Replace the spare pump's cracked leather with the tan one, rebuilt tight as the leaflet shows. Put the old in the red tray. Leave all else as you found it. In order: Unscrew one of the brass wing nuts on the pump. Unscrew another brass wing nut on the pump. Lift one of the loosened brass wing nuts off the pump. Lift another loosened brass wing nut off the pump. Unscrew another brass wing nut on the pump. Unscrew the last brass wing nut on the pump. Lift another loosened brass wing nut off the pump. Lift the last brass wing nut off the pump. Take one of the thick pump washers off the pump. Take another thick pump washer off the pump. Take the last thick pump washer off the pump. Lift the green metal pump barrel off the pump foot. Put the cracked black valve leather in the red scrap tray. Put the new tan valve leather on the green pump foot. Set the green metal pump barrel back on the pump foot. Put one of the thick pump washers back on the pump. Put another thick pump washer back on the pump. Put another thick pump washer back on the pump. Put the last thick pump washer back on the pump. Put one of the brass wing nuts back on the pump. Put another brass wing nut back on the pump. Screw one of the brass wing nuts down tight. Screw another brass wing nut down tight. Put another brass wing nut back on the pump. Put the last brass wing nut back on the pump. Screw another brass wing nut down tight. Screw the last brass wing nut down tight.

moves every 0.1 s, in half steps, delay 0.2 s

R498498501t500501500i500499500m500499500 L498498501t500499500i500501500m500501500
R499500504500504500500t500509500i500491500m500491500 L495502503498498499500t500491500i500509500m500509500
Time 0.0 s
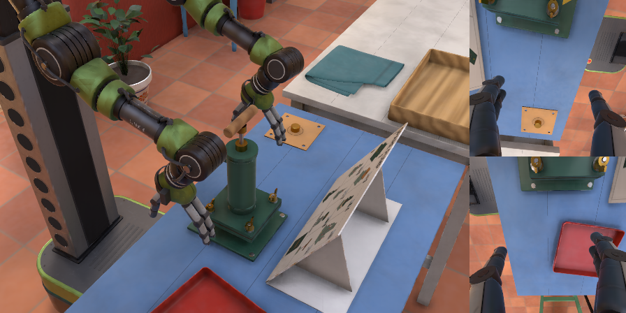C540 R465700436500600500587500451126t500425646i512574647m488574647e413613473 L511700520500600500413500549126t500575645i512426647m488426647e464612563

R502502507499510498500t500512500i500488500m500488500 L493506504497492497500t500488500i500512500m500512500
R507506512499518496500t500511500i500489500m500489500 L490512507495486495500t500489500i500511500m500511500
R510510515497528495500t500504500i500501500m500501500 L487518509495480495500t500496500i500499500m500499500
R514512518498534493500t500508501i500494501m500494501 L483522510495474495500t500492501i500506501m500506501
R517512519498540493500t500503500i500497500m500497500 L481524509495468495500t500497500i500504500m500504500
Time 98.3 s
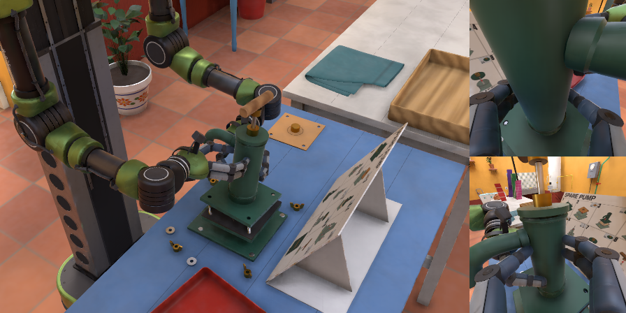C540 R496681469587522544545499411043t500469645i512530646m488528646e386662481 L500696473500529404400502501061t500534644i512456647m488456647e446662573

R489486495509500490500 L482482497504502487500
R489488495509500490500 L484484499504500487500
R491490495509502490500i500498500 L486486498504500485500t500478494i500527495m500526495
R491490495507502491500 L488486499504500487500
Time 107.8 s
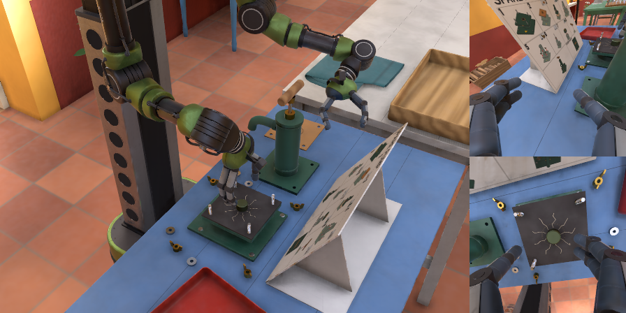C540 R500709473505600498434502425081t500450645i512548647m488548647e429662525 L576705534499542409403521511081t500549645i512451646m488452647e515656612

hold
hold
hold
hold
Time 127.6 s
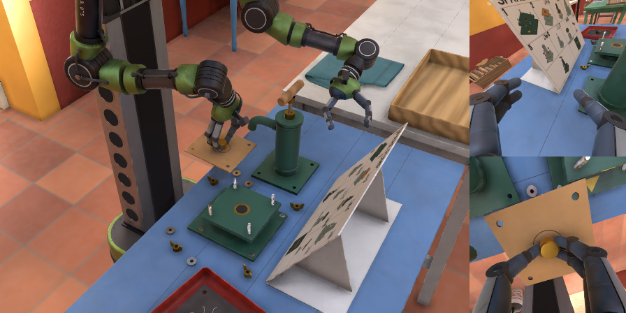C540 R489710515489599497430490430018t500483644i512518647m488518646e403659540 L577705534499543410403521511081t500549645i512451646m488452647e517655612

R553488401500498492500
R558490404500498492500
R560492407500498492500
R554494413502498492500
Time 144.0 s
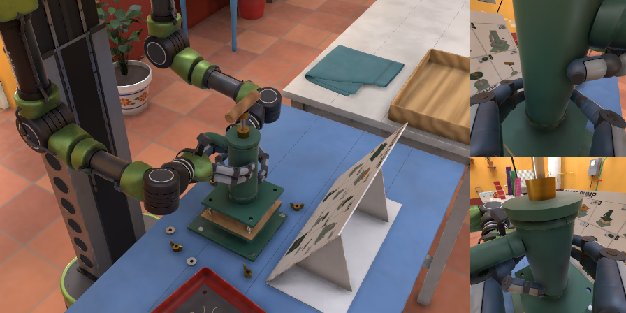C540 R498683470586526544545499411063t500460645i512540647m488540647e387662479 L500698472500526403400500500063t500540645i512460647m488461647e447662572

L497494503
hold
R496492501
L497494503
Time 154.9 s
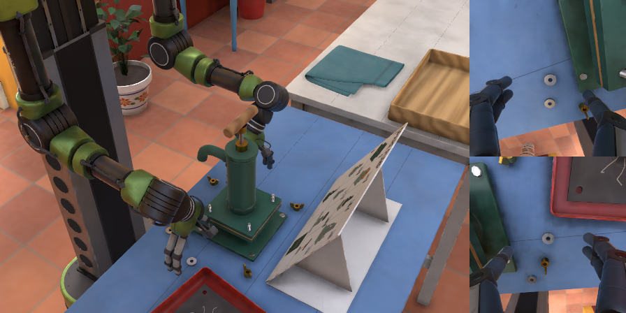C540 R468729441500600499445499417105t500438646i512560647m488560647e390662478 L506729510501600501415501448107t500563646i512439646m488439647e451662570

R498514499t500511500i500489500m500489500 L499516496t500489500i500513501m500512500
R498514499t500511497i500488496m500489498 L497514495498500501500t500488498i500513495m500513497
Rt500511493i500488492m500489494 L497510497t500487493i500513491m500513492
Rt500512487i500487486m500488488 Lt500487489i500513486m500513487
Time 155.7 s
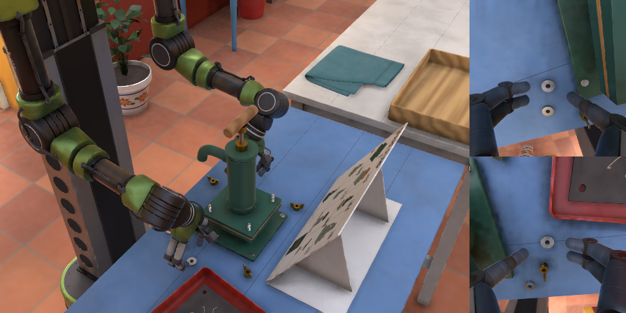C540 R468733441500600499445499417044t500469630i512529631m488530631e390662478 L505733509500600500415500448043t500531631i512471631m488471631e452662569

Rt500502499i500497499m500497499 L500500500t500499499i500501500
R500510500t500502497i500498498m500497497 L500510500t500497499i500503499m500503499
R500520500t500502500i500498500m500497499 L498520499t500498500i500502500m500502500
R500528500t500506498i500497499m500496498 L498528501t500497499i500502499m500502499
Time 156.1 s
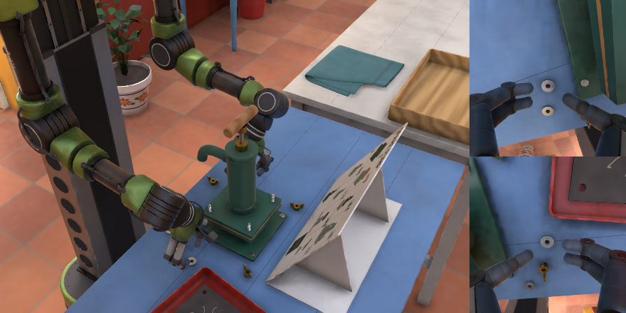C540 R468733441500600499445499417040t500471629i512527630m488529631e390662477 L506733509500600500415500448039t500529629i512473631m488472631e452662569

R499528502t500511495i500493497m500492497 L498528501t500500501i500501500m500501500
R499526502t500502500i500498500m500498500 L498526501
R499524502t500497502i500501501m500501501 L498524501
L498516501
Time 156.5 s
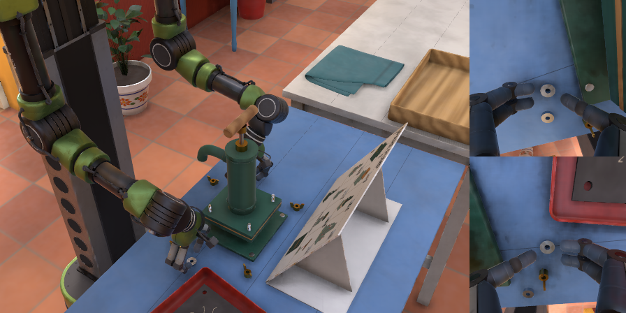C540 R468738441500600499445499417027t500479626i512523629m488523629e391662477 L505738509500600500415500448035t500527630i512474630m488474630e453662568

R498508501
hold
Lt500500499
hold
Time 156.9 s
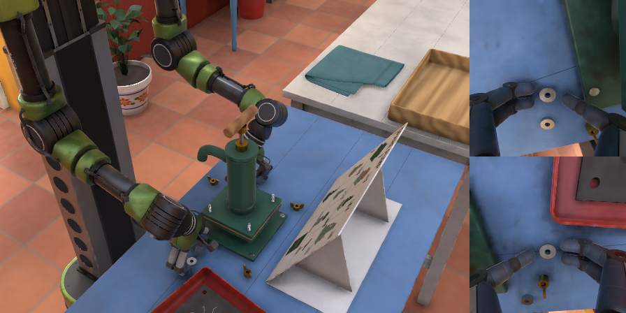C540 R468740441500600499445499417035t500473630i512525630m488526630e392662476 L505740509500600500415500448036t500527630i512474630m488474630e453662568

Rt500504500i500496500m500496500 Lt500495499i500504500m500504500
Rt500505500i500495500m500495500 Lt500495500m500505500
R498498501502502501500t500505500 L499500502500502500500i500505500
Rt500505500i500495500m500495500 Lt500496500i500504500m500505500
R499498502500500500500t500505500i500495500m500495500 L499498502500500500500t500495500i500504500m500505500
Rt500505500m500495500 Lt500495500i500504500
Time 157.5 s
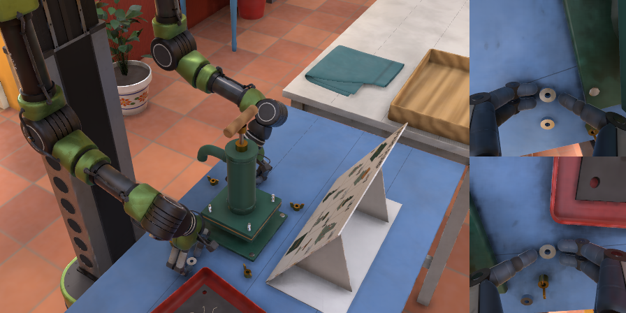C540 R468740441500600500444500417026t500478630i512521630m488522630e392662476 L505740509500600500414500449027t500523629i512479630m488478630e454662568

Rt500505500i500495500m500495500 Lt500495500i500504500m500505500
Rt500505500i500495500m500495500 Lt500495500i500504500m500505500
Rt500505500m500495500 Lt500495500i500504500
Rt500501500i500500499m500499500 Lt500495500i500504500m500505500
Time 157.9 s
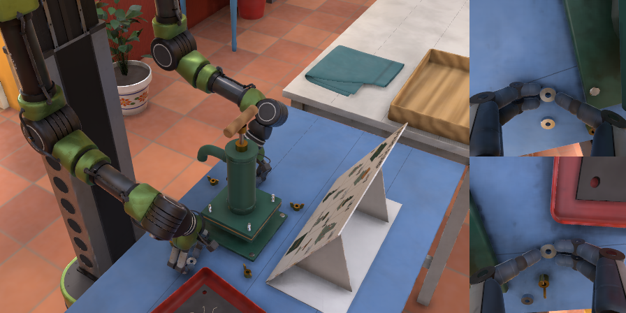C540 R468740441500600500445499417015t500484630i512516630m488516630e392662476 L505740509500600500414500448016t500517629i512483630m488484630e453662568

Rt500502498i500498498m500498498 Lt500499500i500500501m500501500
Rt500503497 Lt500499499i500501499m500502499
Rt500504497i500496499m500496498 Lt500497498i500503498m500503498
R498500499t500504498 Lt500496498m500504498
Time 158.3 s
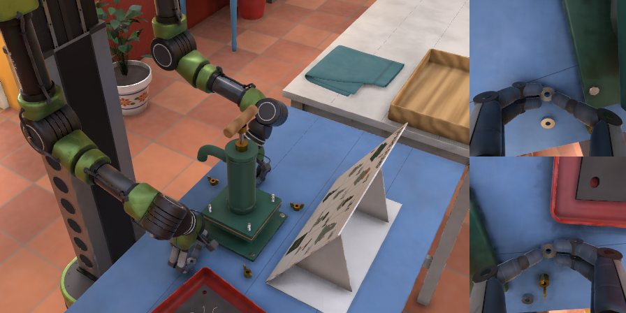C540 R468740441500600500445499417012t500486629i512515630m488515631e392662476 L505740509500600500414500448011t500514629i512485631m488485631e453662568

R498498499i500496499 Lt500495498i500504498m500505498
R496488499t500505498m500496498 L498490499
R498474501 L498480499
R506458502i500496498 L493466509501494498500
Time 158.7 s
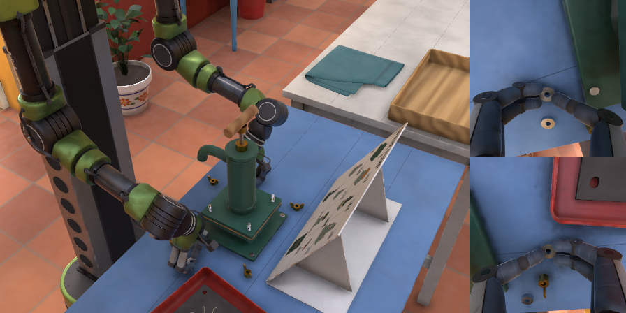C540 R468740441500600500445499417011t500486628i512515631m488515631e392662476 L505740509500600500414500448011t500513629i512485631m488485631e453662568

R519448505 L487456517498488499500
R549438510 L483444510498478499500
R577434514 L484432489498472501500
R603432512502500501500 L476428460497464503500
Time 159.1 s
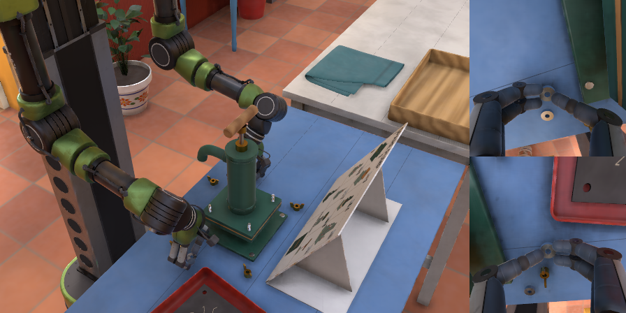C540 R470733441500600500445499417011t500486629i512515631m488515631e392662476 L504734511500600500417500445011t500514629i512485630m488485631e449662571

R612434507 L467432439499460504500
R612438509 L460436437498462506500
R601442516 L464438444497464503500
R577454530501500498500 L475450456495472503500
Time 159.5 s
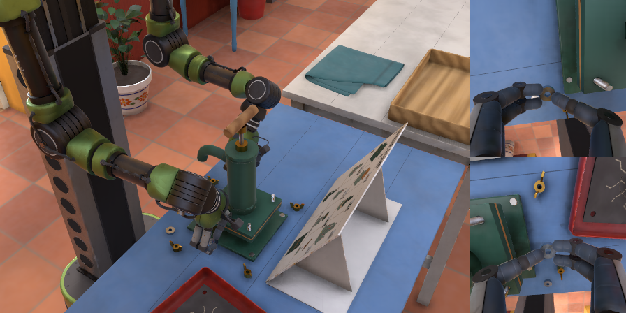C540 R487722443499600500444499417011t500486629i512515631m488515631e405661469 L500722504499600499430498428011t500514629i512485630m488485631e447662573

R550468537 L488466463496478501500
R524484532 L494484476498488501500
hold
hold
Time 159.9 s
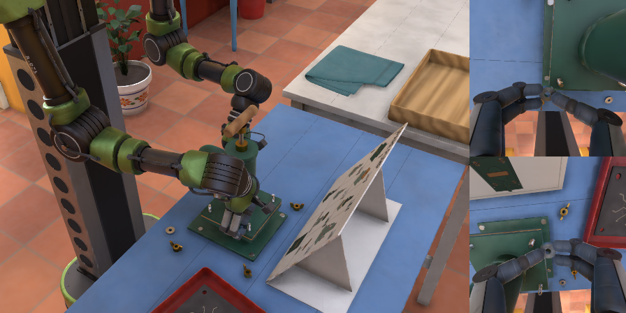C540 R500714448499600500445500417011t500486629i512515631m488515631e412659468 L496714496498600497443496418011t500514629i512485630m488485631e447662574

hold
hold
R508504508 L497504489
R517508515 L494508476
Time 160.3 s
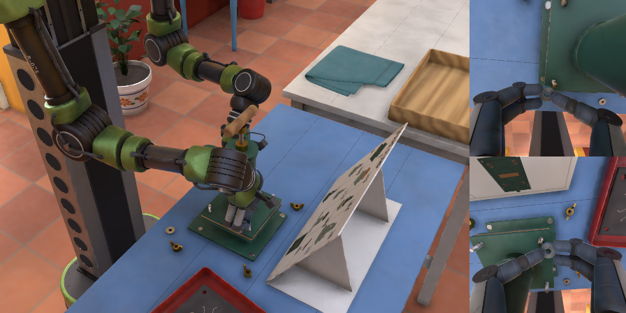C540 R501714449499600500445500417011t500486629i512515631m488515631e412659468 L496714494498600497444496417011t500514629i512485630m488485631e448662574

R517508515 L494508476
R508508508 L497506487
R501504502 L499504498
R498504501 L498504501
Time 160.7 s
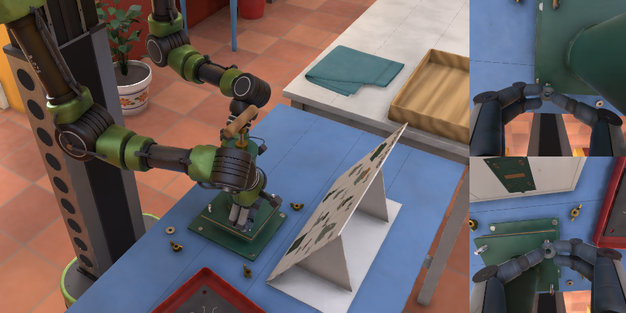C540 R504716451499600500445500417011t500486629i512515631m488515631e414659468 L496716491498600497444496417011t500514629i512485630m488485631e449662572

R498504501 L498506501
R498506501 L498508501
R500508500 L499508502
R500508500 L500508500t500494496i500503499
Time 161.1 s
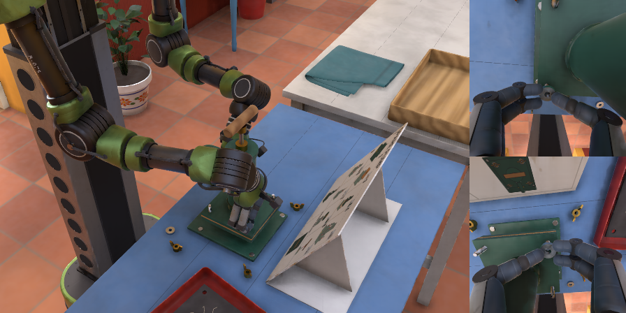C540 R504717451500600500445500417011t500486629i512515631m488515631e414659468 L495717491498600497444496417011t500514629i512485630m488486631e449662572

hold
hold
R498500501
hold
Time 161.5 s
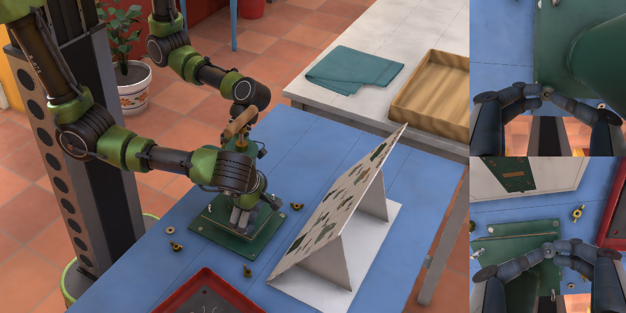C540 R504718451500600500445500417011t500486629i512515631m488515630e414659468 L496718491498600497444496417011t500513629i512485631m488485631e449662572

hold
R498504499i500495497 L498506501
R498510499 L498512501
R498514499 L498514501
R498514501 L498514501
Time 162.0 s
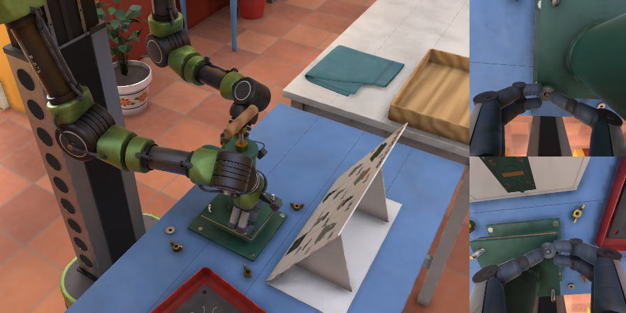C540 R504718451500600500445500417011t500486629i512515630m488515630e414659468 L496718491498600496444496417011t500513629i512485631m488485631e449662572

R499512502 L499510502
R499508502 L499508502
hold
hold
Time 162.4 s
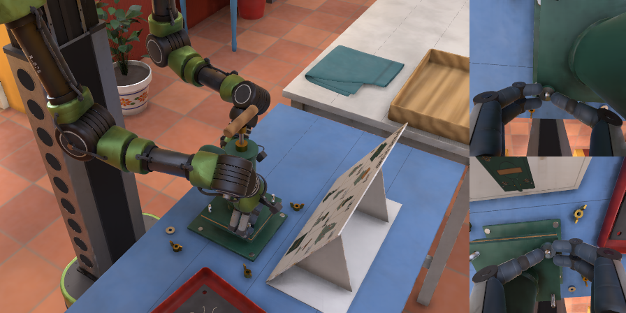C540 R504721451500600500444500417011t500486629i512515630m488515630e414659468 L496721491498600497444496417011t500513629i512485631m488485631e449662572

hold
Rt500504498i500496498m500497499 Lt500496498m500504498
R498496499t500501500i500499500m500499500 L498498499t500499499i500501499m500501499
Rt500499500i500501500m500501500 L498496499t500501500i500499500m500499500
R498494499t500498500i500502500m500503500 L498494499t500502500i500497500m500497500
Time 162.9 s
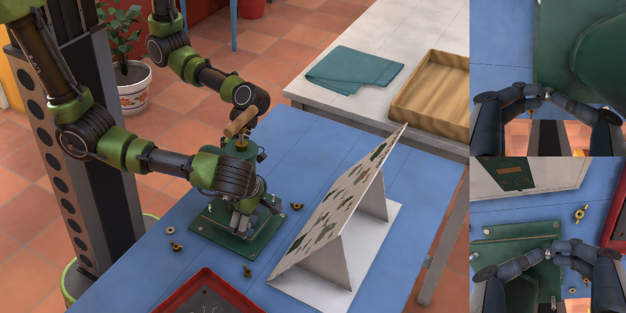C540 R504721451500600500445500417011t500486629i512514630m488515630e414659468 L496721491498600497444496417011t500514629i512485631m488485631e449662572

R499484502t500496500i500504500m500504500 L499488502t500504500i500496500m500496500
R499472502t500490500i500510500m500509500 L498482501t500509500i500492500m500492500
R499456498t500489500i500510500m500509500 L498476499t500512501i500491500m500490500
R493450488 L498470499
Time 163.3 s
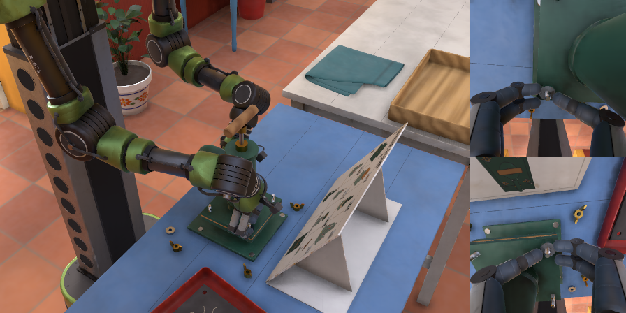C540 R504719451500600500445500417019t500482629i512518630m488518630e414659468 L496720491498600496444496417019t500517629i512481631m488481631e449662572

R473464463504504499500m500504500 L500466508m500496499
R447488444507506498500 L500468521
R412510450507506498500 L497486539
R388518477507504498500 L495506553
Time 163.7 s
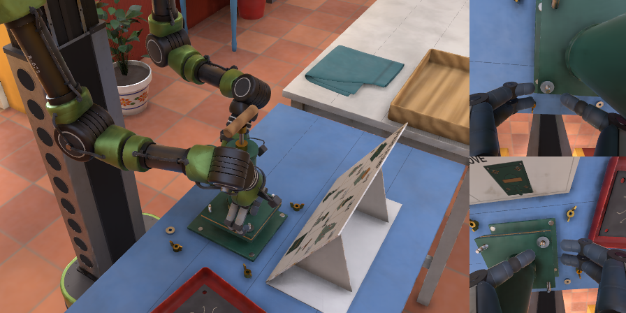C540 R500713446500600502443502418035t500473629i512526630m488525630e412659467 L496714492498600496444496417035t500527630i512474631m488474631e449662573

R379518516 L495530563
R382518543 L498544566502500499500
R392522565498498501500 L502552565505498497500
R402528574 L504554566
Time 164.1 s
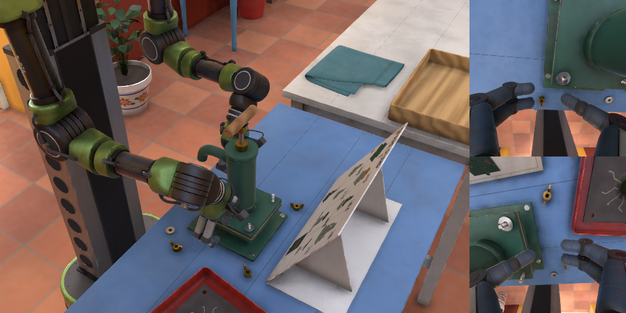C540 R481716445502600505442506419035t500473629i512526630m488526631e396662474 L495718502498600496444496417036t500527630i512474631m488474631e443661577

R410540576495496503500 L505550564
R413550571495496503500 L503546563503500497500
R419558560495496503500 L501538554503500497500
R428556550496496501500 L499534548
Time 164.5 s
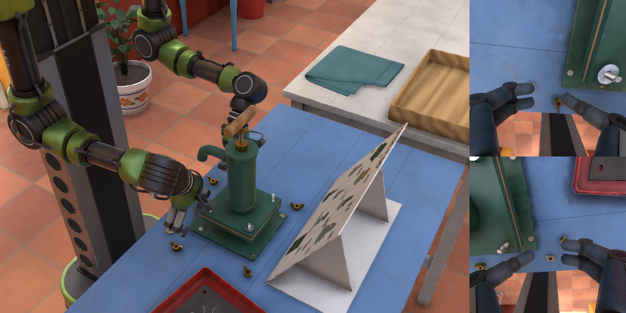C540 R465722458501600503443503418035t500473629i512526630m488526631e379661484 L497727513499600498445498417036t500527630i512474631m488474631e438660579

R444550538496498501500 L500526535
R461538528 L499520527502500499500
R477524516 L499512516
hold
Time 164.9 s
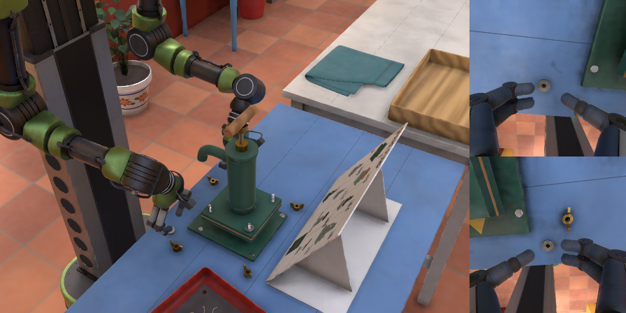C540 R454731465500600500444500417035t500473629i512526630m488526631e369659488 L496732520500600499445499417036t500527630i512474631m488474631e435660580

hold
hold
R499510502 L500510500
R499520502 L501520498
R499528502 L501528498
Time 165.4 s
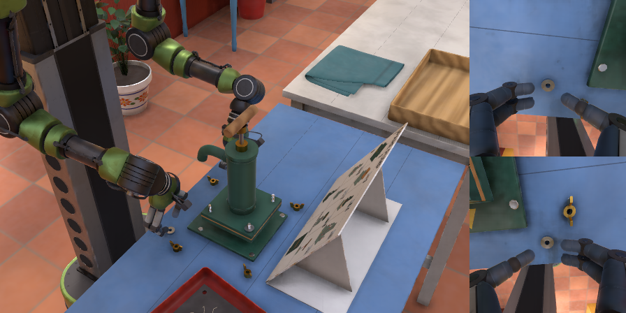C540 R453733466500600500444500417035t500473629i512526630m488526631e368658489 L497733521500600500445500417036t500527630i512474631m488474631e434660580

R499528502 L500528500
R499528502 L499526502
R499524502 L498524501
R500516500 L498516499
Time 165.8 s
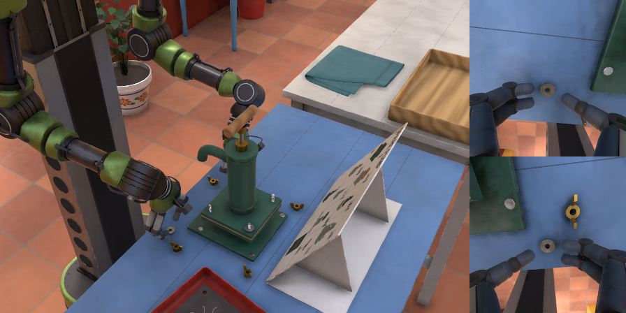C540 R453738466500600500444500417035t500473629i512526630m488526631e369659488 L497738521500600500445500417036t500527630i512474631m488474631e436660579

hold
hold
hold
Rt500504500i500496500m500496500 L499500502t500496500i500505500m500504500
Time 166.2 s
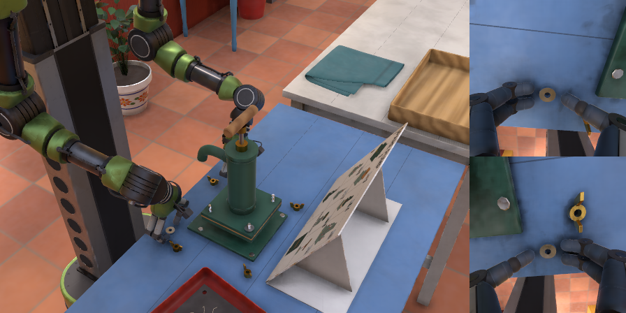C540 R453740466500600500444500417035t500473629i512526630m488526631e369659488 L497740521500600500445500417036t500527630i512474631m488474631e436660579

Rt500505500i500495500m500495500 L501500502t500495500m500505500
Lt500495500i500505500
Rt500505500i500495500m500495500 Lt500495500i500505500m500505500
Rt500505500i500495500m500495500 Lt500495500i500505500m500505500
Ri500495500m500495500 Lt500495500i500505500m500505500
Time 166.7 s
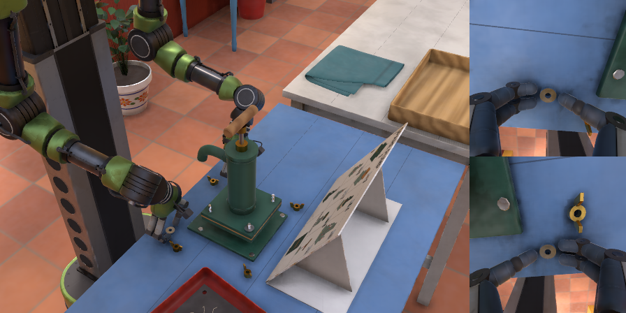C540 R453740466500600500444500417026t500478629i512522630m488521630e369659488 L497740521500600500445500416026t500522630i512479631m488479630e436660579

Rt500505500i500495500m500495500 Lt500495500i500505500m500505500
Rt500505500i500495500m500495500 Lt500495500i500505500m500505500
Ri500495500m500495500 Lt500495500i500505500m500505500
Rt500499500i500499500m500499500 Lt500499500i500501500m500501500
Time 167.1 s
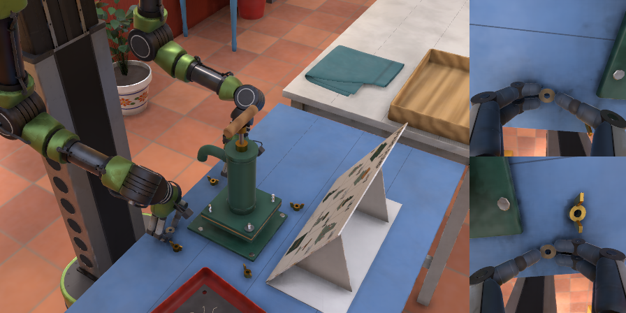C540 R453740466500600500444500417015t500483629i512516630m488516631e369659488 L497740521500600500445500417015t500517630i512484631m488484631e436660579

Rt500501499i500499499m500498499 Lt500498498i500502498m500502498
Rt500503498i500498498m500498498 Lt500497497i500503497m500503497
Rt500504498 Lm500503498
Rt500505498i500496498m500497498 L498498499t500496499i500503499m500504499
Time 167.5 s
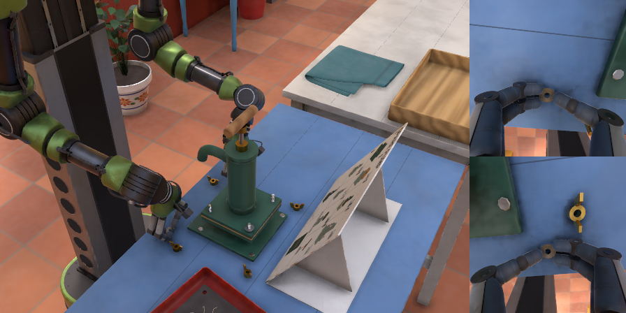C540 R453740466500600500444500417013t500484629i512515631m488514631e369659488 L497740521500600500445500417013t500515629i512485631m488485631e436660579

R498494501m500496498 L498490501t500496499i500503499
R498486501 L498478501
R498478499 L502464499t500495497i500504498m500504498
R500474500 L508454492
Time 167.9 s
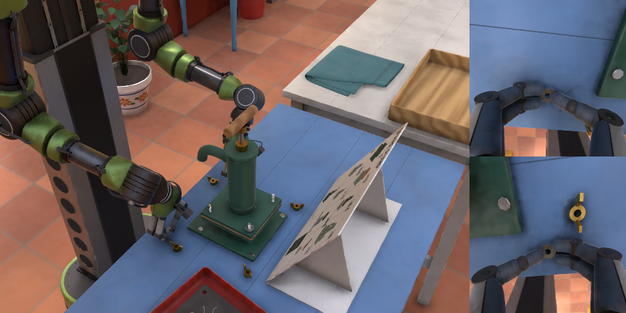C540 R453740466500600500444500417011t500486628i512515630m488514630e369659488 L497739521500600500445500417011t500514629i512486630m488485631e436660579

R508468500t500505497 L524448474
R519464499501500498500 L540446453499498502500
R534458497 L559448431
R545454494502500499500 L567454417
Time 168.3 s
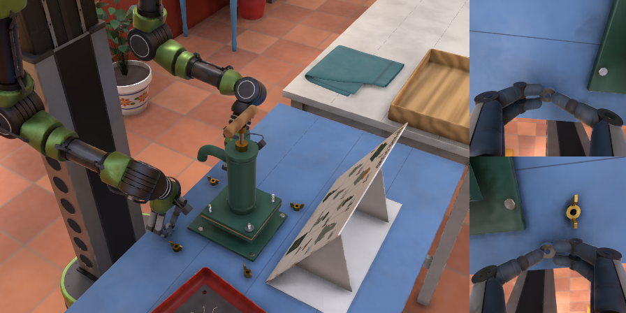C540 R453735466500600500444500417011t500486629i512514630m488514630e368659488 L499732518500600500445500416011t500514629i512486630m488485631e438661578

R555448495 L573460411499498502500
R559444496504498499500 L576464407
R559442496 L576464407
R557442495503500497500 L570462408
